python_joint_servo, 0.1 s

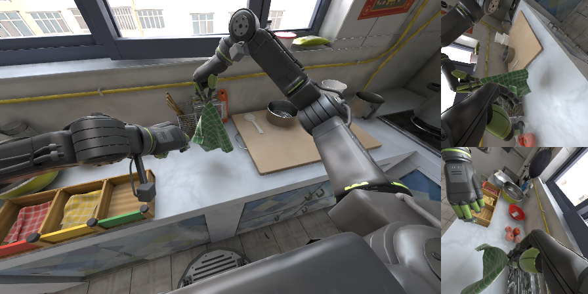R joints 84 27 -52 75 92 -89 -25, 551 -95 330, 0 0 -100, 31 95 0, 0, tips 15 42 126, 25 48 125, 7 50 127, -10 43 56, -22 42 51. L joints 89 39 -78 133 57 -74 16, 416 45 258, 47 17 -87, -34 94 0, 37, tips 15 -21 124, 23 -73 125, 6 -73 125, -10 -40 66, -22 -39 59. Torso joints 412. Base. Head -15 48. Camera 100 -20 600, 64 -17 -74, -26 -97 0
right.servo_j([1.470, 0.474, -0.904, 1.312, 1.598, -1.561, -0.442])
right.gripper.move(0.000)
right.move_thumb(0.015, 0.042, 0.126)
right.move_index(0.025, 0.048, 0.125)
right.move_middle(0.007, 0.050, 0.127)
right.move_ring(-0.010, 0.043, 0.056)
right.move_little(-0.022, 0.042, 0.051)
left.servo_j([1.545, 0.685, -1.362, 2.317, 1.002, -1.289, 0.281])
left.gripper.move(0.037)
left.move_thumb(0.015, -0.021, 0.124)
left.move_index(0.023, -0.073, 0.125)
left.move_middle(0.006, -0.073, 0.125)
left.move_ring(-0.010, -0.040, 0.066)
left.move_little(-0.022, -0.039, 0.059)
torso.move(0.412)
base.move(0.000, 0.000, 0.000)
head.move(-0.262, 0.837)

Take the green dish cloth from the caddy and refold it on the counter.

right.servo_j([1.469, 0.477, -0.905, 1.322, 1.589, -1.554, -0.433])
right.move_thumb(0.018, 0.069, 0.115)
right.move_index(0.020, 0.038, 0.120)
right.move_middle(0.005, 0.038, 0.120)
right.move_little(-0.021, 0.041, 0.051)
left.servo_j([1.545, 0.674, -1.368, 2.317, 0.985, -1.296, 0.287])
left.move_middle(0.006, -0.074, 0.125)
left.move_ring(-0.010, -0.040, 0.067)
left.move_little(-0.021, -0.038, 0.059)
head.move(-0.264, 0.837)
